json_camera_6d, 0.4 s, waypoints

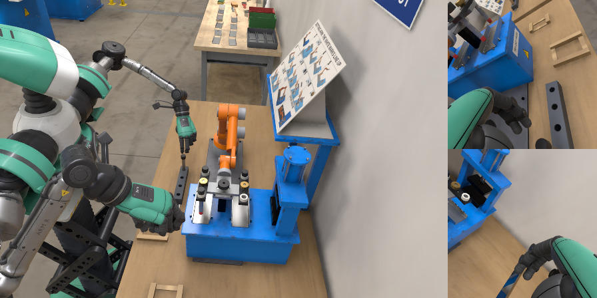R -139 160 624, -5 76 64, 99 -5 14, 37, tips 15 21 124, 24 73 125, 7 73 126, -10 40 66, -21 39 60. L -176 -8 1289, -6 77 64, -33 -62 71, 28, tips 15 -26 124, 24 -69 126, 6 -68 125, -10 -40 66, -21 -39 60. Base. Camera 1005, 6 -76 -64
{"right": {"position": [-0.139, 0.160, 0.624], "rotation": [-0.143, -0.643, 0.752, 0.988, -0.053, 0.142], "gripper": 0.037, "thumb": [0.015, 0.021, 0.124], "index": [0.024, 0.073, 0.125], "middle": [0.007, 0.073, 0.126], "ring": [-0.010, 0.040, 0.066], "little": [-0.021, 0.039, 0.060]}, "left": {"position": [-0.176, -0.008, 1.289], "rotation": [-0.943, 0.165, -0.289, -0.327, -0.622, 0.711], "gripper": 0.028, "thumb": [0.015, -0.026, 0.124], "index": [0.024, -0.069, 0.126], "middle": [0.006, -0.068, 0.125], "ring": [-0.010, -0.040, 0.066], "little": [-0.021, -0.039, 0.060]}, "base": [0.000, 0.000, 0.000]}

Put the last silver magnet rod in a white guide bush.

{"right": {"position": [-0.139, 0.160, 0.624], "rotation": [-0.143, -0.643, 0.752, 0.988, -0.053, 0.142], "gripper": 0.037, "thumb": [0.015, 0.020, 0.124], "index": [0.024, 0.073, 0.125], "middle": [0.007, 0.074, 0.125], "ring": [-0.010, 0.040, 0.066], "little": [-0.021, 0.039, 0.059]}, "left": {"position": [-0.177, 0.028, 1.319], "rotation": [-0.949, 0.154, -0.276, -0.309, -0.634, 0.708], "gripper": 0.028, "thumb": [0.014, -0.026, 0.124], "index": [0.024, -0.069, 0.126], "middle": [0.006, -0.068, 0.125], "ring": [-0.010, -0.040, 0.066], "little": [-0.022, -0.039, 0.059]}, "base": [0.000, 0.000, 0.000]}
